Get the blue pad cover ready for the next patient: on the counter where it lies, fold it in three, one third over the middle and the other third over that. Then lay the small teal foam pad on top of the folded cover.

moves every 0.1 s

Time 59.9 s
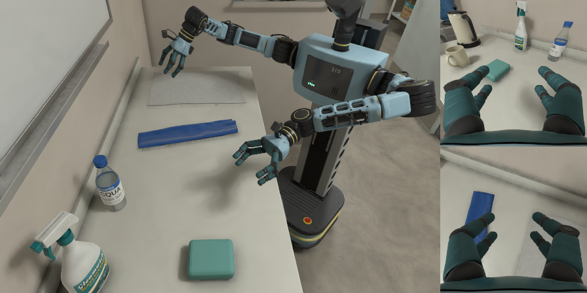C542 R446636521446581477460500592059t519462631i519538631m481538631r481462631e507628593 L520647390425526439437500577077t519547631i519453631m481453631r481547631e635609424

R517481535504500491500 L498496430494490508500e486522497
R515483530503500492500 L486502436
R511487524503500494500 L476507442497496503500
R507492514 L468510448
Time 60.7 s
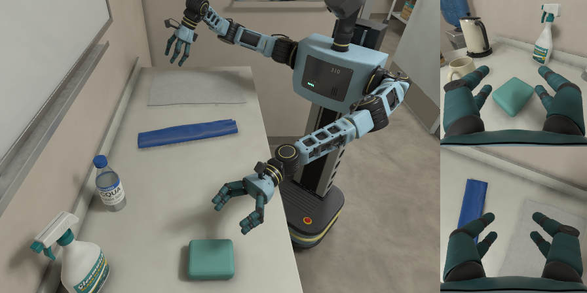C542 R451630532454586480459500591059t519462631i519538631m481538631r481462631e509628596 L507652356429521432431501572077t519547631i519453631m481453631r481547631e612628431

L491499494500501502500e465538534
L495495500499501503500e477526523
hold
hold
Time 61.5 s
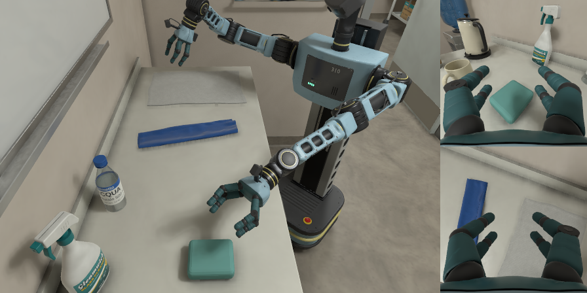C542 R451631532454586480459500591059t519462631i519538631m481538631r481462631e509627596 L504652355429519433431500573077t519547631i519453631m481453631r481547631e603637440

R502513500e500513499 L503514502e500515501
R502522500e500521500 L503523502e499524501
R501529500e500526501 L503529501e499529502
R501529500e500526500 L503529501e499530502
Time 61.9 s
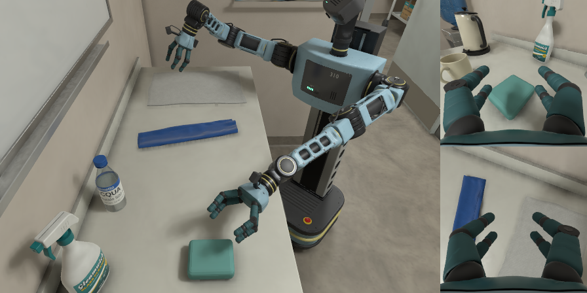C542 R451638532454586480459500591059t519462631i519538631m481538631r481462631e509633597 L504660355429519433431500573077t519547631i519453631m481453631r481547631e603644440

R502527501e500526499 L503526501e499528501
R502526501e499526499 L503526502e499528501
R502526500e499526498 L503526502e500527500
R502525500e499526498 L503525502e500527500
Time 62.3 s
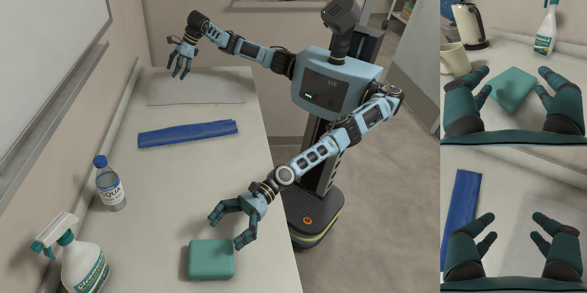C542 R451647532454586480459500591059t519462631i519538631m481538631r481462631e509642597 L504669355429519433431500573077t519547631i519453631m481453631r481547631e603653440

R501525500e499526498 L503525501e500527500
R502525500e499526498 L503525501e500527500
R502524500e499526497 L503524501e500526499
R502519500e498524495 L503519501e501522498
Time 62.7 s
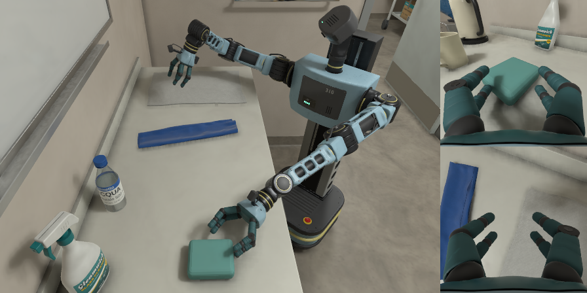C542 R451656532454586480459500591059t519462631i519538631m481538631r481462631e509650597 L504677355429519433431500573077t519547631i519453631m481453631r481547631e603661440

L503511501e501514498
hold
hold
hold
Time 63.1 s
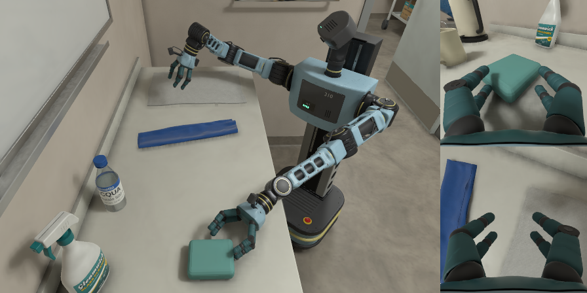C542 R451657532454586480459500591059t519462631i519538631m481538631r481462631e509654596 L504679355429519433431500573077t519547631i519453631m481453631r481547631e603665440

hold
hold
L506500499500499500500t500496500i500505500m500505500r500495500e504495495
L508500497e509490489
Re499502499 L509499497t500496500i500505500m500505500r500495500e510491488
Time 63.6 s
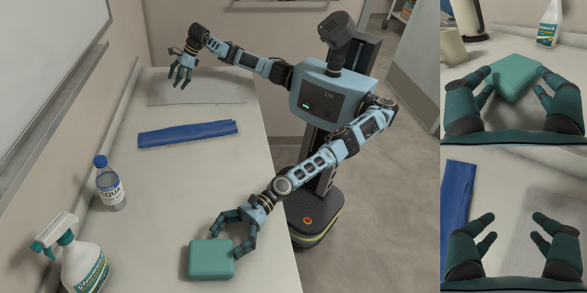C542 R451658532454586480459500591059t519462631i519538631m481538631r481462631e509654596 L504679354429519432431500572072t519544631i519456631m481456631r481544631e604664439

Lt500496500i500505500m500505500r500495500
Lt500495500i500505500m500505500r500495500
L503498502i500505500m500505500r500495500
L503498502t500495500i500505500m500505500r500495500
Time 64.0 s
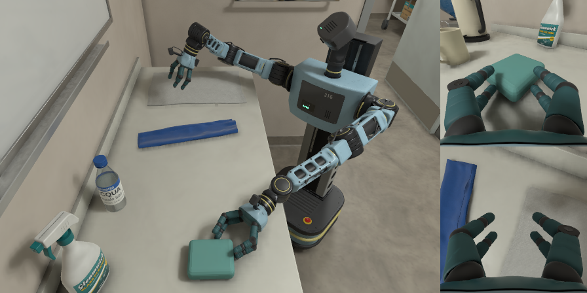C542 R451658532454586480459500591059t519462631i519538631m481538631r481462631e509655596 L505679353429519432431500572062t519539631i519461631m481461631r481539631e606662437

L503497502t500495500i500505500m500505500r500495500
L503497501t500495500i500505500m500505500r500495500
Lt500495500i500505500m500505500r500495500
Lt500495500i500505500m500505500r500495500
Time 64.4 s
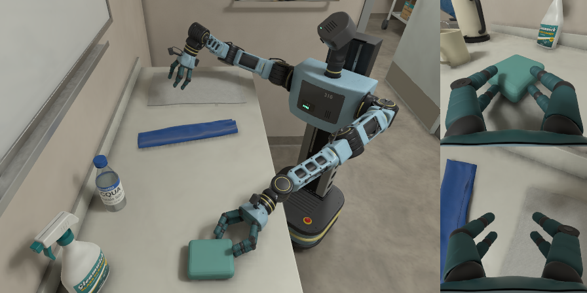C542 R451658532454586480459500591059t519462631i519538631m481538631r481462631e509655596 L505678353429519432431500572051t519534631i519467631m481467631r481533631e606661436

Lt500495500i500505500m500505500r500495500
Lt500495500i500505500m500505500r500495500
Lt500494500i500505500m500505500r500495500
Lt500494500i500505500m500505500r500495500
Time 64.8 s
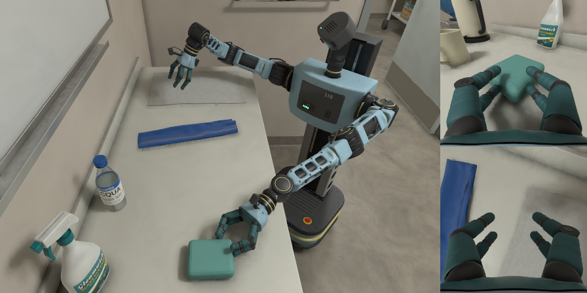C542 R451658532454586480459500591059t519462631i519538631m481538631r481462631e509655596 L505678353429519432431500572037t519526631i519473631m481470631r481530631e606661437

Lt500494500i500505500m500505500r500494500
Lt500494500i500505500m500506500
Lt500494500i500505500r500494500
L504494502t500494500i500505500m500506500r500493500
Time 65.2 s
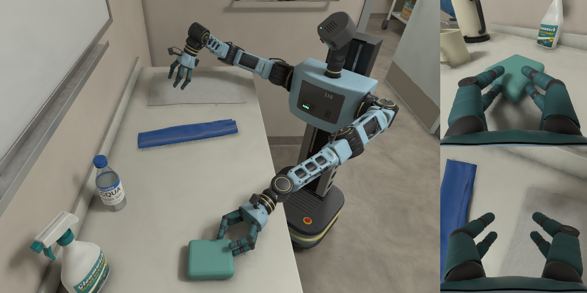C542 R451658532454586480459500591059t519462631i519538631m481538631r481462631e509655596 L505678353429519432431500572024t519519631i519479631m481471632r481528632e606661437

L507481505t500494500i500505500m500507499r500493499
L511466508t500494500i500505500r500492499e524468481
L513456511t500494500i500505500m500508499r500492499e528465481
L513452512t500494500i500505500
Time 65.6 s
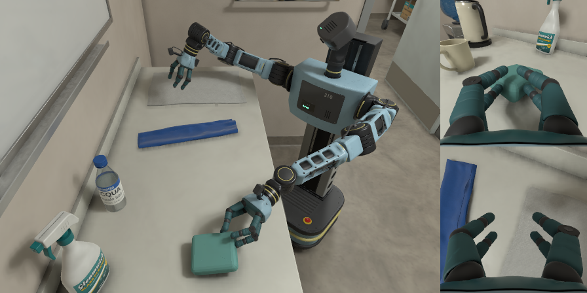C542 R451658532454586480459500591059t519462631i519538631m481538631r481462631e509655596 L507670355430519432430500572013t519512631i519484631m481473632r481526632e612653432

L513452512t500494500i500505500r500492499
L511458510t500494500i500505500m500502499r500497499
L508473507t500494500i500505500
Lt500494500i500505500
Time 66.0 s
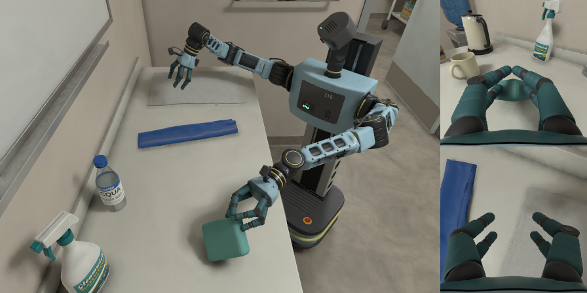C542 R451658532454586480459500591059t519462631i519538631m481538631r481462631e509655596 L510656358429519432431500572000t519504632i519490631m481473632r481525632e618644430

Lt500495500i500505500m500502499
L502499501i500506499
Lt500497499i500507499m500501499
Li500508499
Li500508499m500501500
Lt500496498i500506498m500502500r500497499
Lt500489494i500516492m500513497r500486496
